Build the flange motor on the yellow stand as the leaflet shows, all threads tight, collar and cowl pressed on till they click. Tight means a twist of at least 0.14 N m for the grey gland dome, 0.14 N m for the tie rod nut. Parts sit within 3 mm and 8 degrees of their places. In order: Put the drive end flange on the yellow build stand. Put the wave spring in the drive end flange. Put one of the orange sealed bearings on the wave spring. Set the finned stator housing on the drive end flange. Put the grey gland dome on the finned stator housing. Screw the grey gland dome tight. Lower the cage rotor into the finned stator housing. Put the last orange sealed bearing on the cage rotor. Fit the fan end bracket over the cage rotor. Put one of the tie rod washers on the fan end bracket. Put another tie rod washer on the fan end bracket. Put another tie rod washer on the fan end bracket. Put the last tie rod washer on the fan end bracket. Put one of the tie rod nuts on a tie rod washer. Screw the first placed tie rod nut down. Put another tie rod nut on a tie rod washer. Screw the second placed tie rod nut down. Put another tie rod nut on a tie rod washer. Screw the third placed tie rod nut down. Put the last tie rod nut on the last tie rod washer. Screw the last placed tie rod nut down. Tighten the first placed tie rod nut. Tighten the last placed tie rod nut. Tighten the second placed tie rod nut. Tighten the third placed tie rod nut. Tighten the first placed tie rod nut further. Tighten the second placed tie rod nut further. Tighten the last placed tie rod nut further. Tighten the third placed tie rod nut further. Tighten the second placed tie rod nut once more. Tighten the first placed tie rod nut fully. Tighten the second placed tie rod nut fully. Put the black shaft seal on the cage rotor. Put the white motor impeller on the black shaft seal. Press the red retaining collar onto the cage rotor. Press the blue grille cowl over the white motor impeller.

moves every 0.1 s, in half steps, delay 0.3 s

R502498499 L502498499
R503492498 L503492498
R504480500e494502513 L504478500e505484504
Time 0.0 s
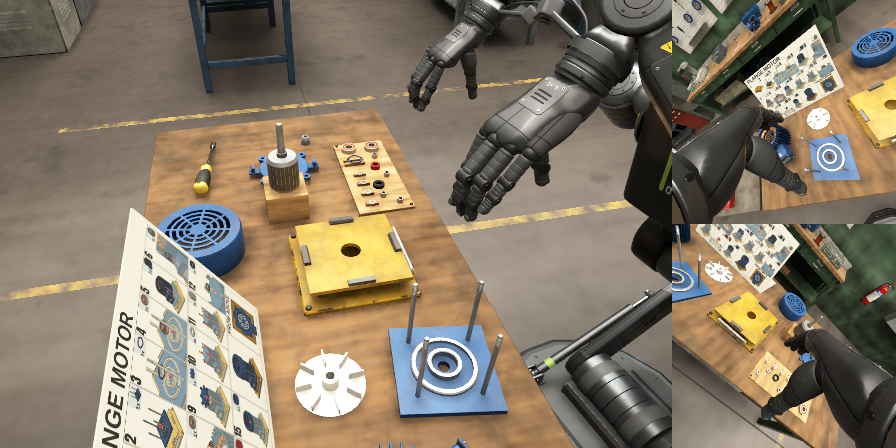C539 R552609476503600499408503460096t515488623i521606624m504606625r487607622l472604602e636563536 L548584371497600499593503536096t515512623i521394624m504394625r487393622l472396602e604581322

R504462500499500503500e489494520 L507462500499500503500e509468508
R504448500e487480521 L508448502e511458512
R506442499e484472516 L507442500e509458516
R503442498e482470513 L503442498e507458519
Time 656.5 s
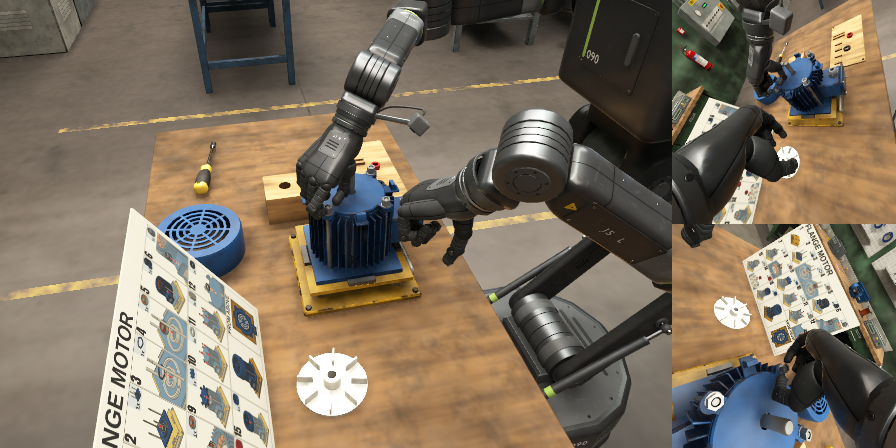C539 R495628414493599508442503418012t517528607i517567608m506543574r490540566l479539560e544574504 L531612376498600502572503431023t515479624i515427625m506457574r490460566l479461559e613602347

hold
hold
hold
hold
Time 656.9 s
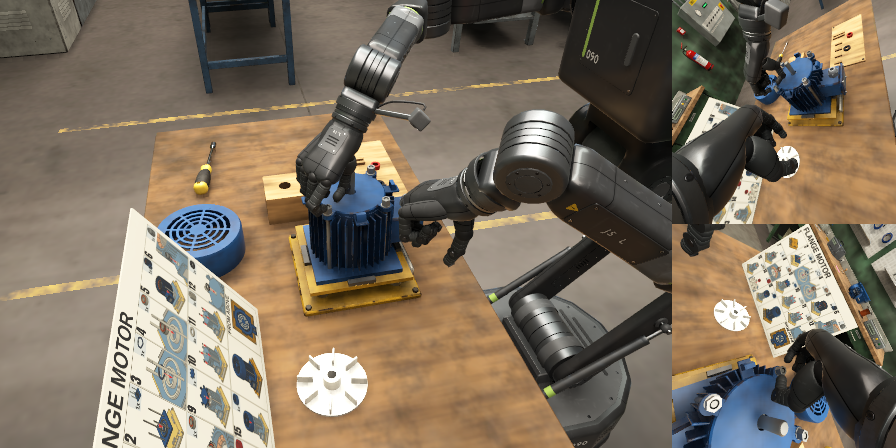C539 R495626413493599508443503418011t518528606i517565608m506544574r490540566l479539560e544573503 L532612376497600502572503431023t515479624i515427625m506457574r490460566l479461559e614602347

R503482501498506497500
R502462499494512494500e499478491
R500440493491516489500e502468487
R501430490490520487500
R502438492491518489500
R501454497493514495500
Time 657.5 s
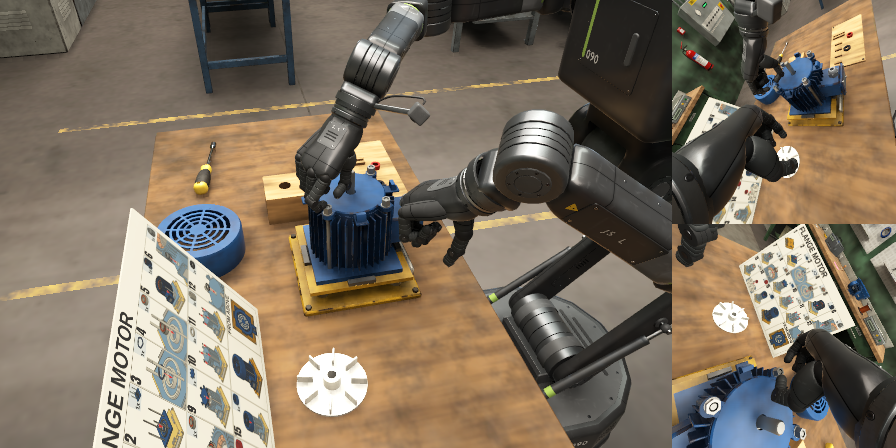C539 R495622413497600506438503421011t518528606i517565608m506544574r490540566l479539560e544570503 L532612376497600502572503431023t515479624i515427625m506457574r490460566l479461559e614602347

R501476502
R502490503499502498500
hold
hold
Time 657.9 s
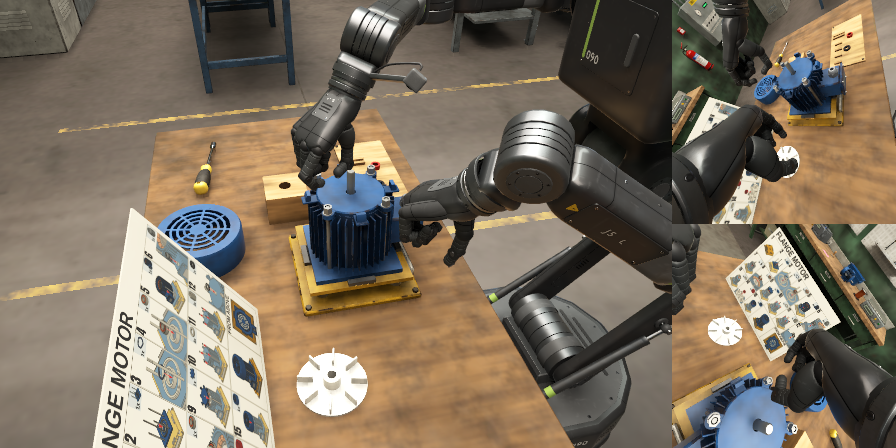C539 R495612410503600501430503428011t518528606i517565608m506544574r490540566l479539560e544566501 L532612376497600502572503431023t515479624i515427625m506457574r490460566l479461559e614602347

R503498501
Rt500498504i499504506
Rt500487514i497516515
Rt499472518i497531516
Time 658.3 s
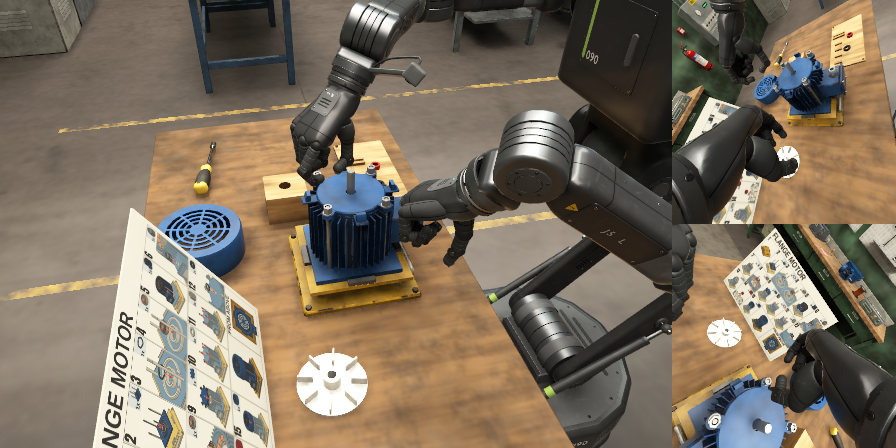C539 R495611411504600500430503429011t518528606i517565608m506544574r490540566l479539560e544566501 L532612376497600502572503431023t515479624i515427625m506457574r490460566l479461559e614602347

Rt499466512i499534508
Rt499474504
Rt498487499
Rt498494498
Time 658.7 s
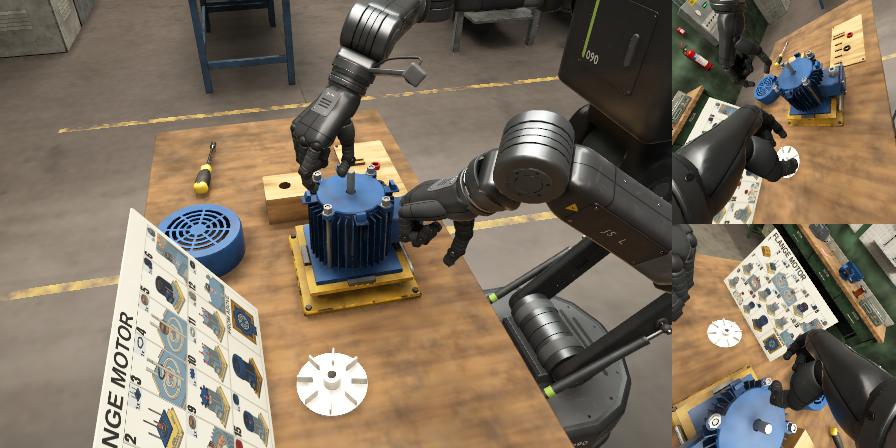C539 R495611410504600500430503429043t517509623i514590625m506544574r490540566l479539560e544566501 L532612376497600502572503431023t515479624i515427625m506457574r490460566l479461559e614602347

hold
Ri500501500
Rt500499500
hold
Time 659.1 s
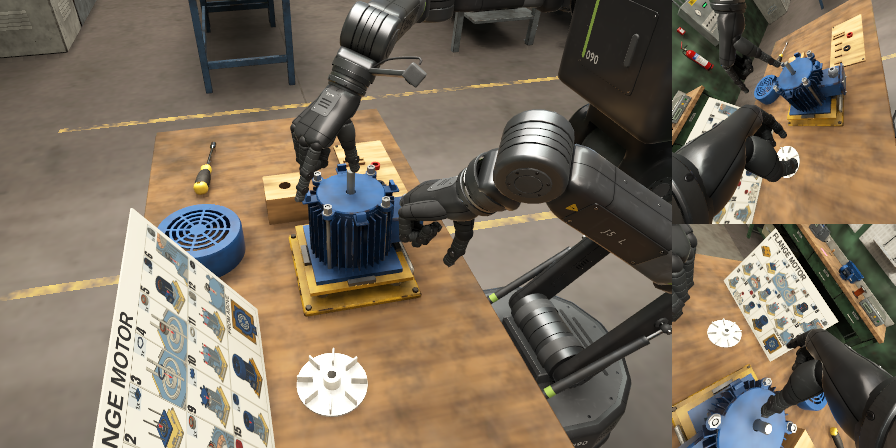C539 R495611410504600500430503429070t516490624i515605624m506544574r490540566l479539560e544566501 L532612376497600502572503431023t515479624i515427625m506457574r490460566l479461559e614602347

hold
Rt500508502i500498501
Rt500512502i500492502
Rt500511501i500488501
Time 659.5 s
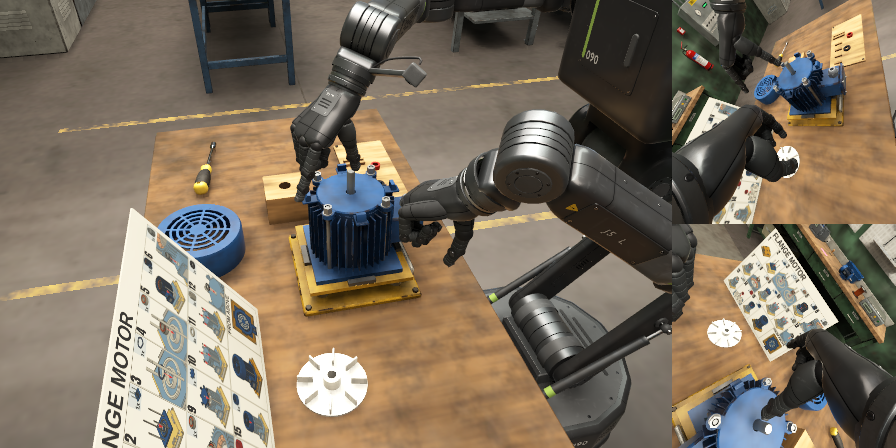C539 R495611410504600500430503429072t515487623i515605624m506544574r490540566l479539560e544566501 L532612376497600502572503431023t515479624i515427625m506457574r490460566l479461559e614602347

Rt500511500i500488501
Rt500510500i500490500
Rt500511500i500489500
Rt500512500i500490500
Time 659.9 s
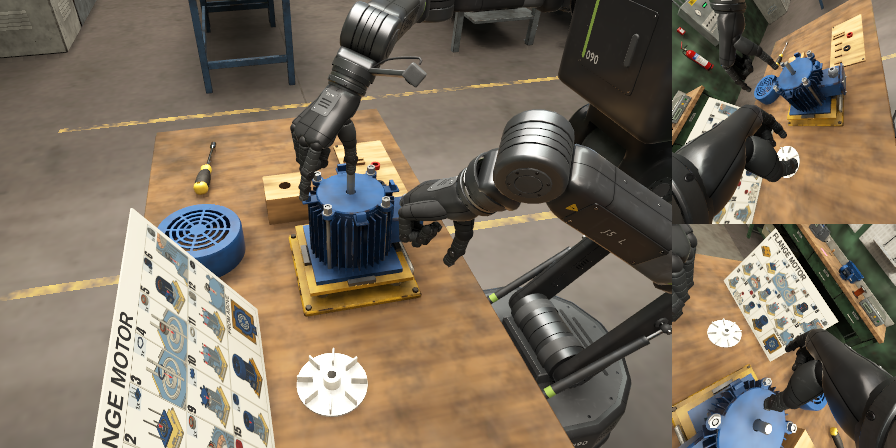C539 R495611410504600500430503429052t515501625i515593626m506544574r490540566l479539560e544566501 L532612376497600502572503431023t515479624i515427625m506457574r490460566l479461559e614602347

Rt500510500i500490500
Rt500509500i500489500
Rt500508500i500488500
Rt500509500i500494500
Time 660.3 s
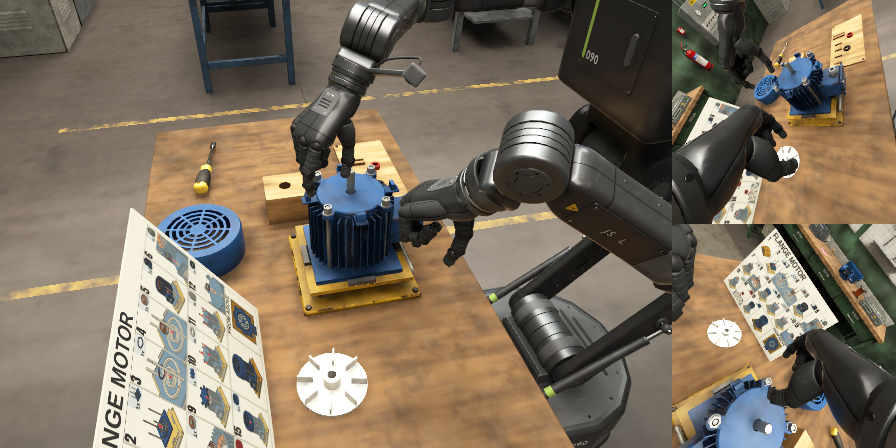C539 R495611410504600500430503429035t515513625i515582626m506544574r490540566l479539560e544566501 L532612376497600502572503431023t515479624i515427625m506457574r490460566l479461559e614602347

Rt500508500i500493500
Rt500508498i501488497m500500499r500500499l500500499
Rt500501500i500496500m500500501r500501500
R502500503t500501500m500500501
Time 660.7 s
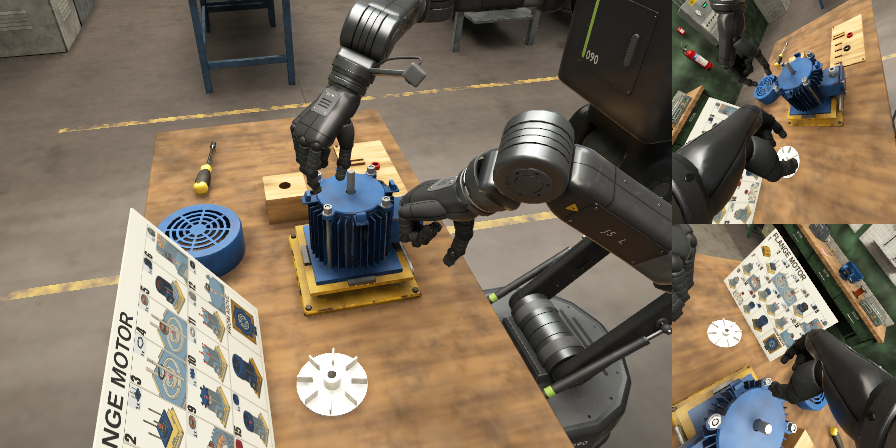C539 R495611410504600500430503429019t515523625i515571626m506544574r490540566l479539560e544566501 L532612376497600502572503431023t515479624i515427625m506457574r490460566l479461559e614602347

R502518503m500500501r500500501
R500540504
R499556503
R500560500l500500501
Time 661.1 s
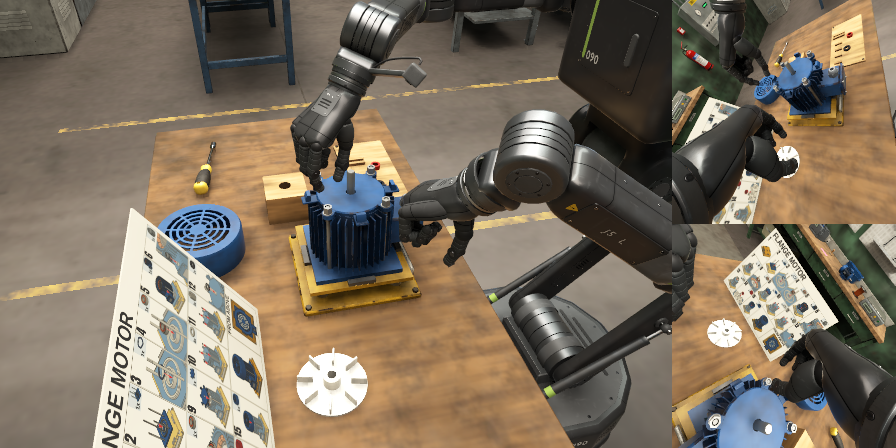C539 R495612410504600500430503429013t515527625i515566626m506543575r490540566l479539559e544566501 L532612376497600502572503431023t515479624i515427625m506457574r490460566l479461559e614602347

R501550502
R502532503
R500514504
R502502503
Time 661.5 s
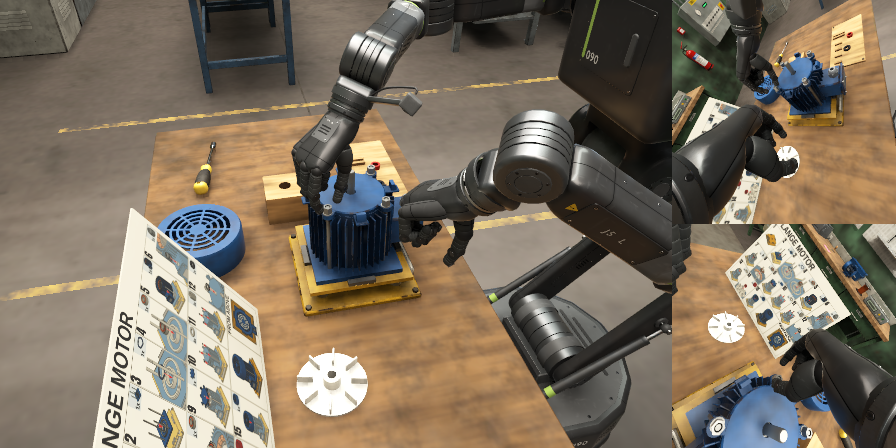C539 R495624410504600500430503429012t515528624i515566626m506543574r490540566l478539560e544573500 L532612376498600502572503431023t515479624i515427625m506457574r490460566l479461559e614602347

Re501494497
hold
hold
hold
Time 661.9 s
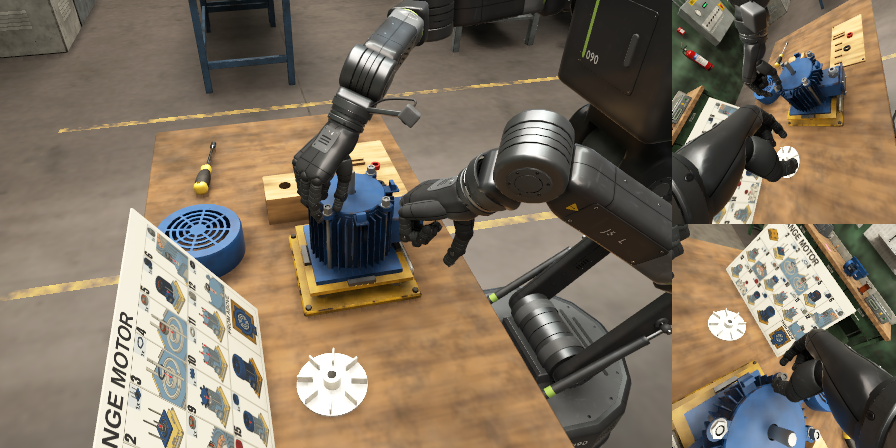C539 R495626411504600500430503429012t515528624i515566626m507544575r490540567l478539560e544574501 L532612376497600502572503431023t515479624i515427625m506457574r490460566l479461559e614602347

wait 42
R500498500
R496498498
R497498495
R500498496
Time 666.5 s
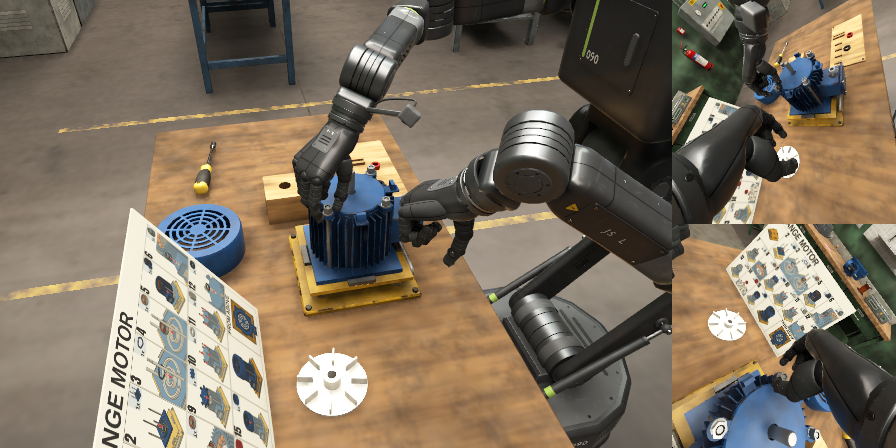C539 R495626411504600500430503429012t515528624i515566626m507544575r490540566l478539560e544573501 L532612376497600502572503431023t515479624i515427625m506457574r490460566l479461559e614602347

hold
hold
hold
hold
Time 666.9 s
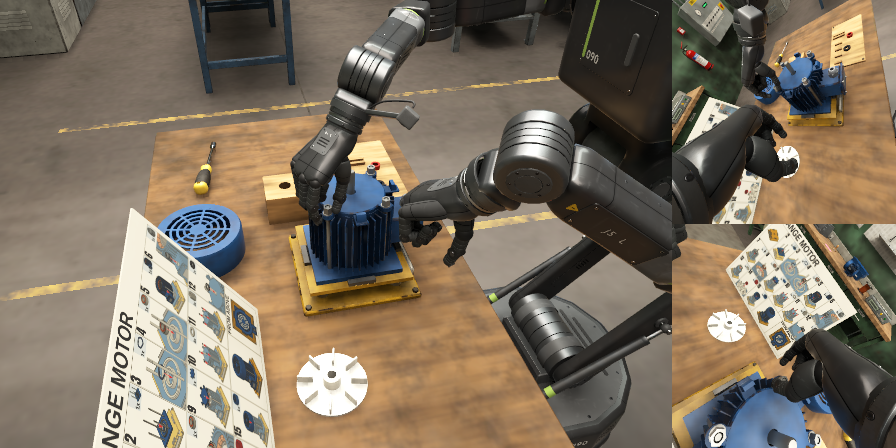C539 R494626409504600500430503429013t516527625i515566626m507544575r490540566l478539560e545573499 L532612376497600502572503431023t515479624i515427625m506457574r490460566l479461559e614602347

hold
hold
hold
hold
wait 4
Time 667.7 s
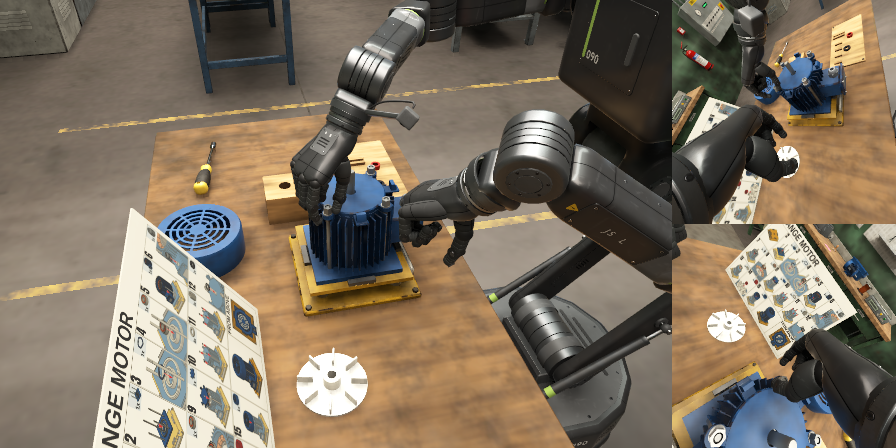C539 R494626409504600500430503429013t516527625i515566626m507544575r490540566l478539560e545574499 L532612376497600502572503431023t515479624i515427625m506457574r490460566l479461559e614602347

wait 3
R501496502
R500496500
hold
R498498501
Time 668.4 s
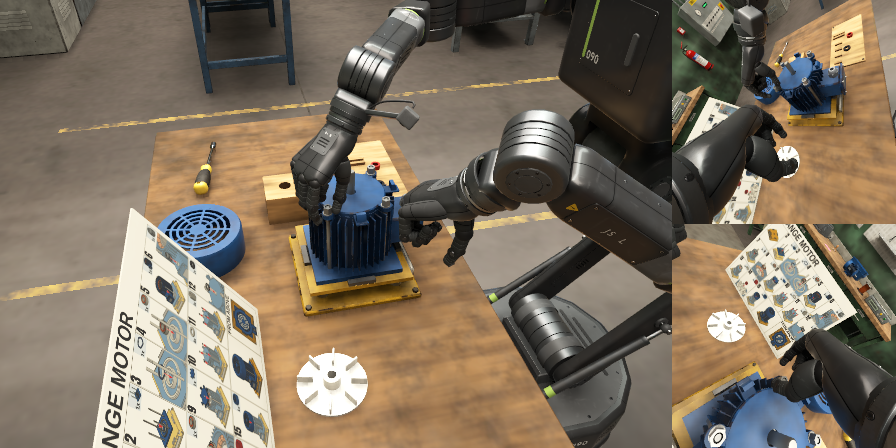C539 R494626409504600500430503429013t516527625i515566626m507544575r490540566l478539560e545573499 L532612376497600502572503431023t515479624i515427625m506457574r490460566l479461559e614602347

R499498503
hold
hold
hold
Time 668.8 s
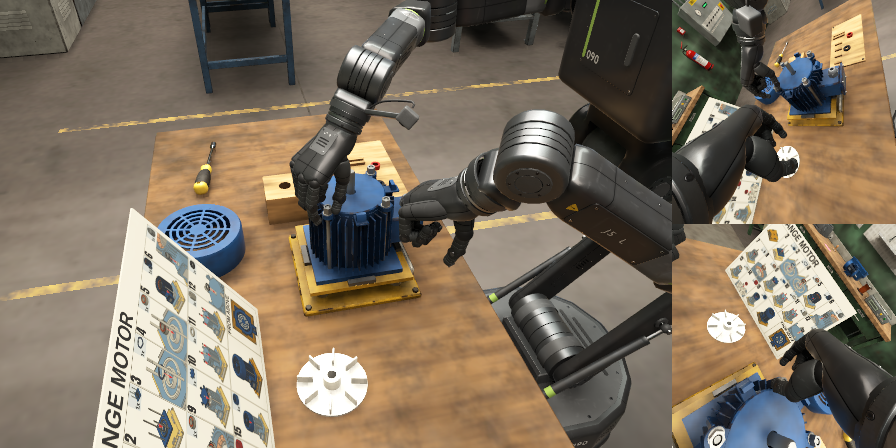C539 R494626409504600500430503429013t516527625i515566626m507544575r490540566l478539560e545573498 L532612376497600502572503431023t515479624i515427625m506457574r490460566l479461559e614602347

hold
hold
hold
hold
hold
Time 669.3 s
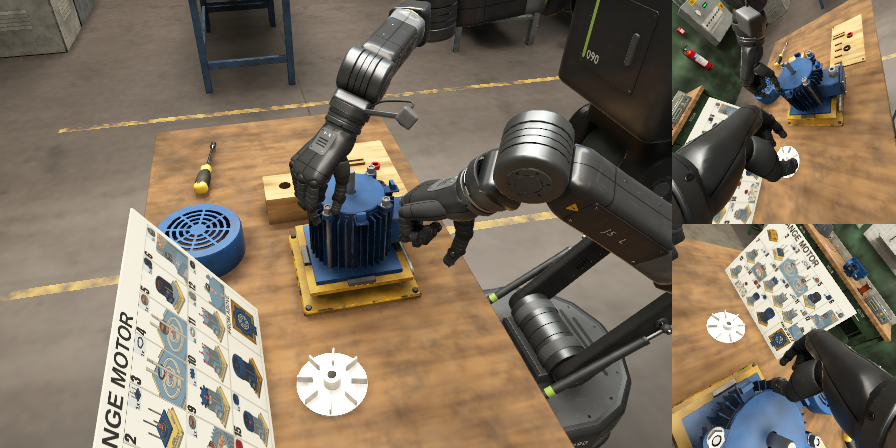C539 R494626409504600500430503429013t517527625i515566626m507544575r490540566l478539560e545573498 L532612376497600502572503431023t515479624i515427625m506457574r490460566l479461559e614602347

hold
hold
hold
hold
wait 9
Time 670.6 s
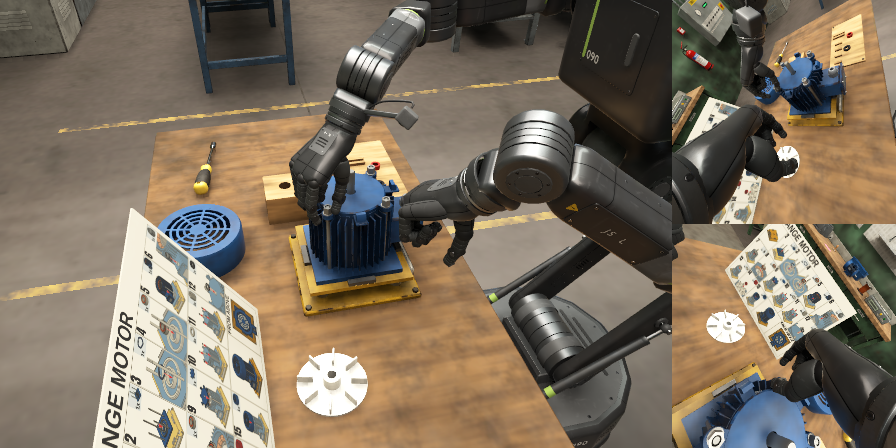C539 R494626409504600500430503429013t517527625i515566626m507544575r490540566l478539560e545573498 L532612376497600502572503431023t515479624i515427625m506457574r490460566l479461559e614602347

hold
hold
hold
hold
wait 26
